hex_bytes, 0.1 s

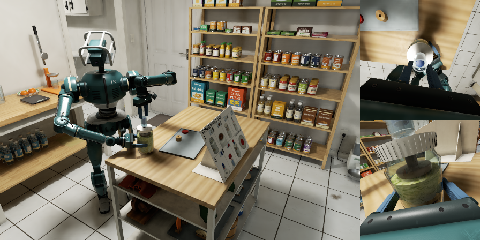R -226 776 1369, 97 11 20, 20 1 -98, 103. L -223 601 1370, 0 100 0, -61 0 -80, 35. Base. Camera 840, 0 42 91, 100 1 0

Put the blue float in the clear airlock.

8008008008008008002608057D278D8017FE7C8A1C800800800
